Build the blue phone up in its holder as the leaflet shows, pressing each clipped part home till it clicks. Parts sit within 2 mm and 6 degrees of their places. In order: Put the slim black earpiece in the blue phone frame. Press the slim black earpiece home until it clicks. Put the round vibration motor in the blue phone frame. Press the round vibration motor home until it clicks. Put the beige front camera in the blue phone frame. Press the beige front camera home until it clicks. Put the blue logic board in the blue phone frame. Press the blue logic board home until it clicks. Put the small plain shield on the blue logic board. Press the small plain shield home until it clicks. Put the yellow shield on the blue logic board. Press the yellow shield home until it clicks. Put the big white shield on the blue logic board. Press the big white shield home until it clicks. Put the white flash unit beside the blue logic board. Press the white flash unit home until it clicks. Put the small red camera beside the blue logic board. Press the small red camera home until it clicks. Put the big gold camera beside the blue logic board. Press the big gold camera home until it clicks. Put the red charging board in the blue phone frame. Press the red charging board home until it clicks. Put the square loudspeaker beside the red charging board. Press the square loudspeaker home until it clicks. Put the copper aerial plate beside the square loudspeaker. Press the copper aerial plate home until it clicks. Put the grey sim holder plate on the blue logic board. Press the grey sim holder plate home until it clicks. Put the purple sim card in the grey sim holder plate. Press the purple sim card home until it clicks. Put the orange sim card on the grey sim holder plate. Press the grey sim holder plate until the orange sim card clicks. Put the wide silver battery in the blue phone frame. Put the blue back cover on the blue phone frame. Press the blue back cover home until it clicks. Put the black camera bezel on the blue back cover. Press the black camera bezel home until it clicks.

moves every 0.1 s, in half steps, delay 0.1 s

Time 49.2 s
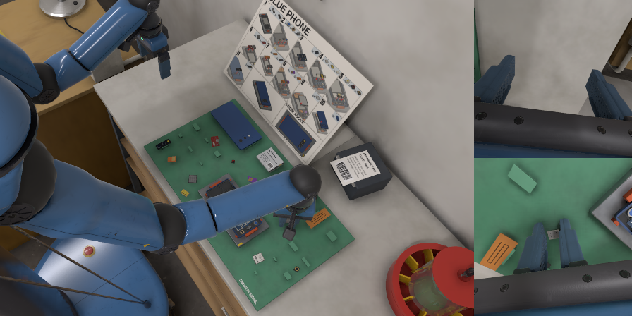C559 R544763358500600500400500508020e470698327 L450735464501600501437500577094e390702416

hold
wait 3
R498502500500500500496
hold
hold
hold
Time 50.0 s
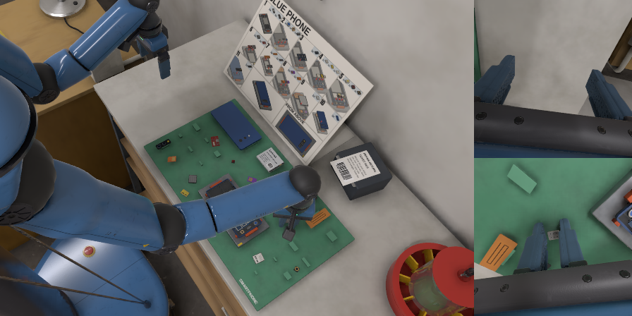C559 R544763358500600500400500508016e470698327 L450735464501600501437500577094e390702416

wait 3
R500502500500500500495
hold
hold
R500502500500500500505
hold
R500502500500500500505
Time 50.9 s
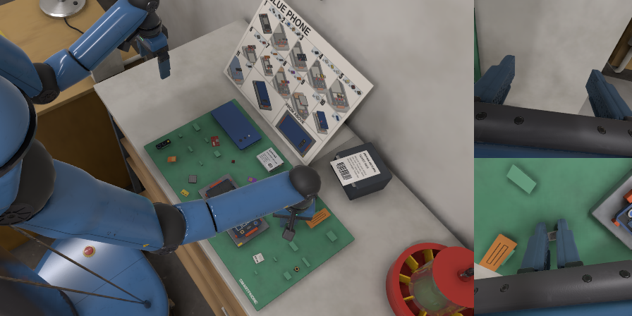C559 R544763358500600500400500508014e470698327 L450735464501600501437500577094e390702416

hold
hold
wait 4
R500494500
R498484500500502500500
R483468502500516500500
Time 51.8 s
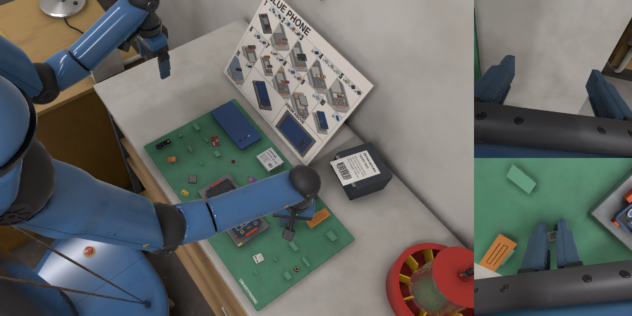C559 R544762358500600500400500508014e470699327 L450735464501600501437500577094e390702416

R462460503500532500500
R439470506500552500500
R423484511500570502500
R417494511500576502500
R420500510500574500500
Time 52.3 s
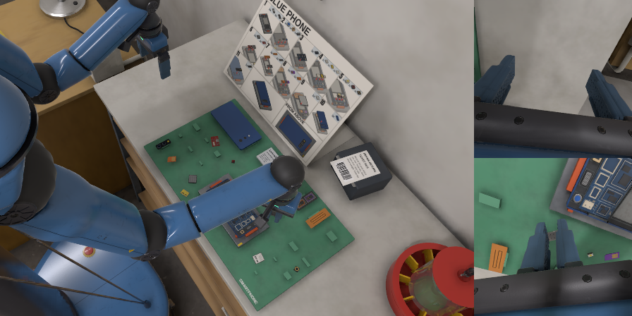C559 R531755359500600500411500545014e460703324 L450735464501600501437500577094e390702416

R435504507500558500500
R455504506500542502500
R477502503501522502500
hold
R500500500500502500500
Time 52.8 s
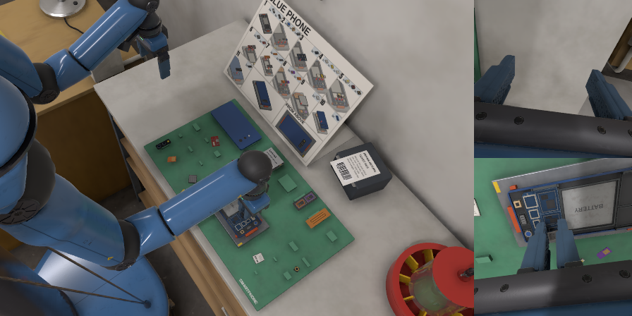C559 R516756361500600500442500581014e448706321 L450735464501600501437500577094e390702416

hold
hold
R500504500
R500510500
R500510500
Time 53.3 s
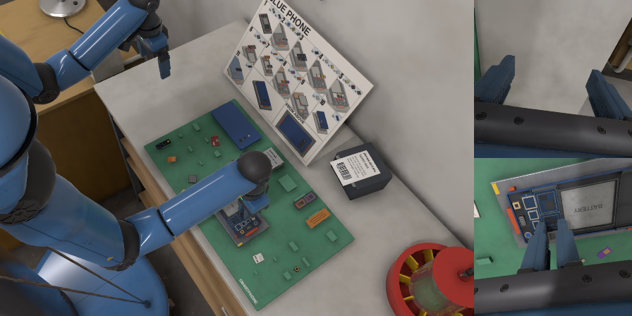C559 R516757361500600500442500582014e448706321 L450735464501600501437500577094e390702416

R500506498
hold
hold
hold
R498500500500500500514
R500500500500500500504
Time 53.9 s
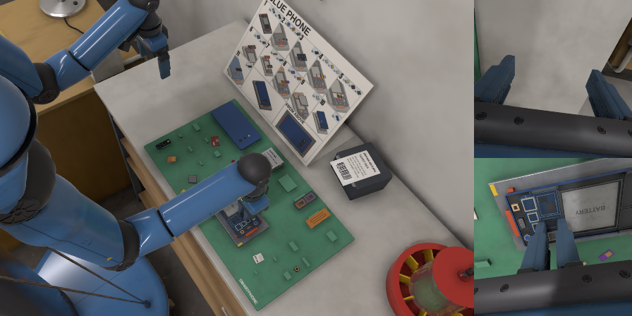C559 R516758361500600500442500582014e448706321 L450735464501600501437500577094e390702416

R500500500
hold
hold
hold
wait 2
R500496500
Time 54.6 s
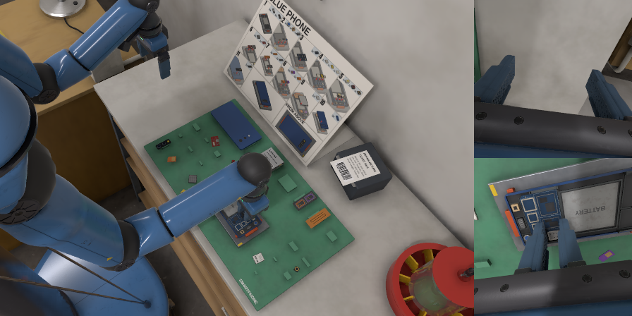C559 R516758361500600500442500582018e448706320 L450735464501600501437500577094e390702416

R500492500
R500492500
hold
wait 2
R500500500500500500482
hold
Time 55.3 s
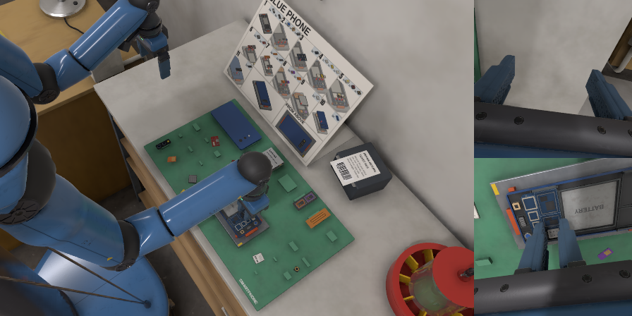C559 R516757361500600500442500582018e448706321 L450735464501600501437500577094e390702416

hold
hold
hold
hold
R500502500
R500504500
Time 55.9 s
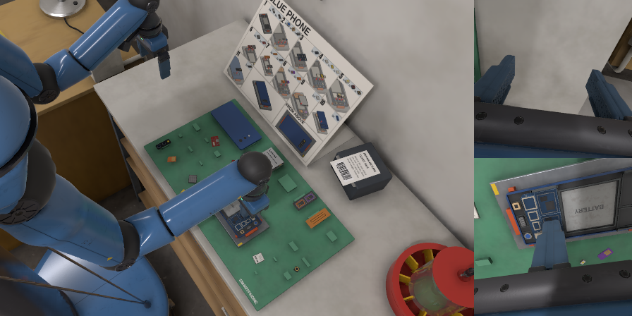C559 R516757361500600500442500582000e448706321 L450735464501600501437500577094e390702416

R498508500
R498510500
R498512500
hold
hold
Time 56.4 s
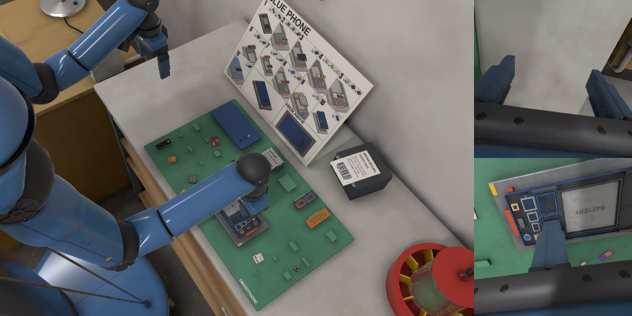C559 R516758361501600500442500582000e448706321 L450735464501600501437500577094e390702416

hold
R498496500500500502528
R496484501500498502500
R480484508500494500500
R459492515500490500500
R433498523500484500500
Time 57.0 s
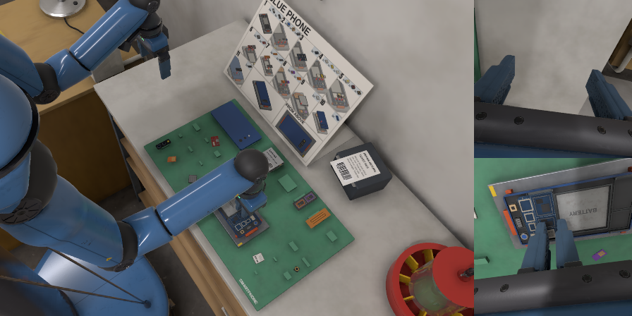C559 R513756363500600500440500580020e447706320 L450736464501600501437500577094e390702416

R416498532500480500500
R410500534500478500500
R410500534500476500500
R410500534500476502500
R412502533501478502500
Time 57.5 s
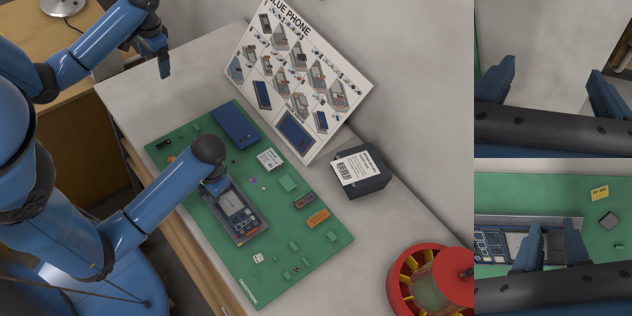C559 R490755372501600499425501566028e436708315 L450735464501600501437500577094e390702416

R428514528502482500500
R448526520502488500500
R473522510
R493512503
hold
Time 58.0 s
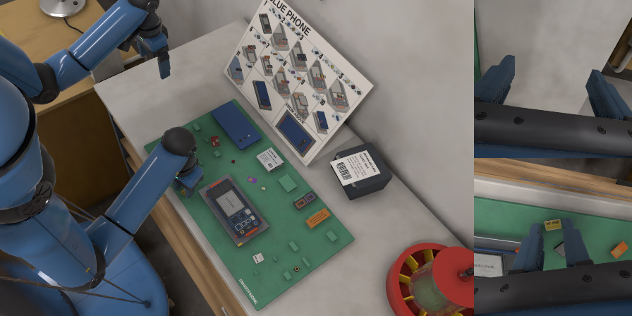C559 R475760377500600500418500557028e432708310 L450735464501600501437500577094e390702416

hold
hold
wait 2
R500510500
R500520500
R500518500
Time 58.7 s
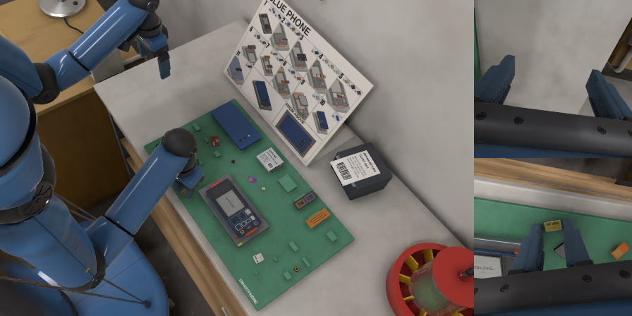C559 R476761377500600500418500557028e432708310 L450735464501600501437500577094e390702416

R500510500
hold
R500502500
hold
hold
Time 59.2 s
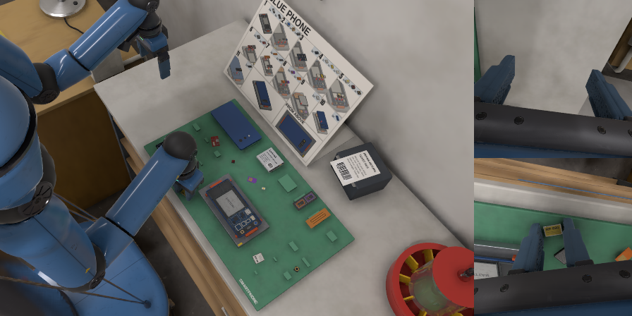C559 R476763377500600500418500557028e432708310 L450735464501600501437500577094e390702416

R500502500500500500495
hold
hold
R500502500500500500505
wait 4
R500502500500500500495
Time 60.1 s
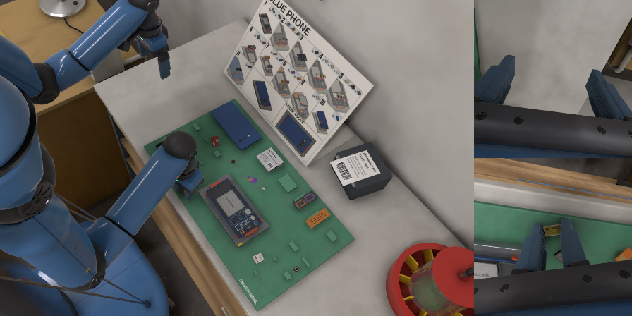C559 R476763377500600500418500557023e432708310 L450735464501600501437500577094e390702416

hold
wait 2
R500494500500500500495
R502484499
R518466492500504500500
R539454483500510500500
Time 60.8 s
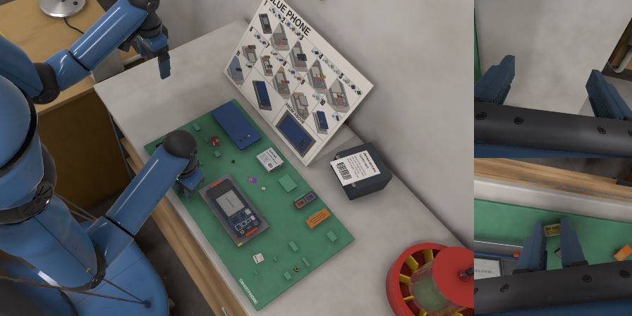C559 R477759376500600500418500558021e432708311 L450735464501600501437500577094e390702416

R562468474500516500500
R578488465498520500500
R585498461498522500500
R587502461498524500500
R587502461498524500500
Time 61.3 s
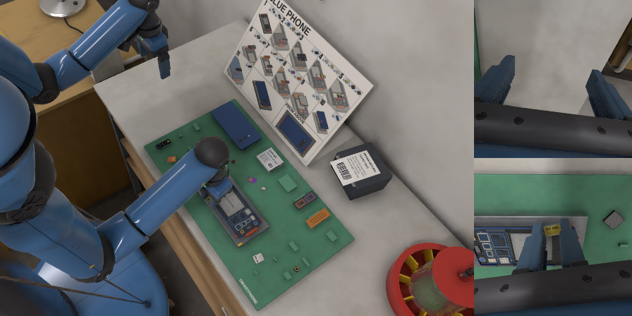C559 R496755368499600500429499571021e436708315 L450735464501600501437500577094e390702416

R585502463500522498500
R569504471500516498500
R548504479499512498500
R526502488
R505500495500502500500
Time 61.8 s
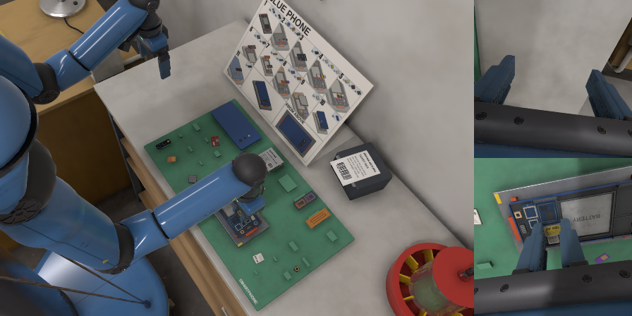C559 R514756360500600500442500581021e446707319 L450735464501600501437500577094e390702416

hold
hold
R500500502
hold
R500502500
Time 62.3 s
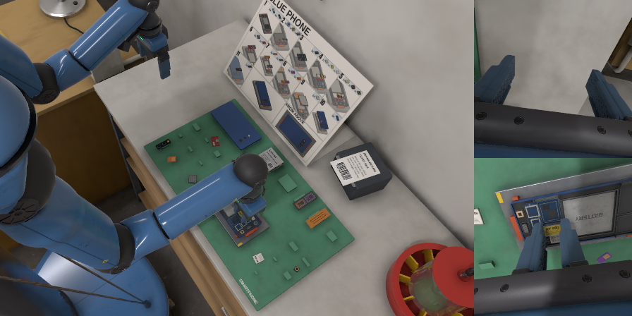C559 R514756360500600500442500581021e446707319 L450735464501600501437500577094e390702416

R500506500
R500508500
R500506500
hold
hold
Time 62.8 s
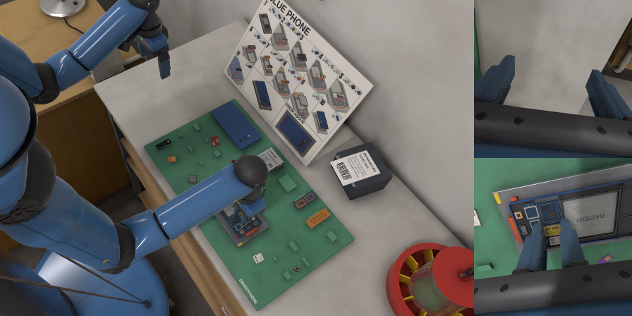C559 R514758360500600500442500581021e446707319 L450735464501600501437500577094e390702416

R500500500
hold
hold
R500500500500500500515
R500500500500500500504
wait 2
R500496500
R500492500
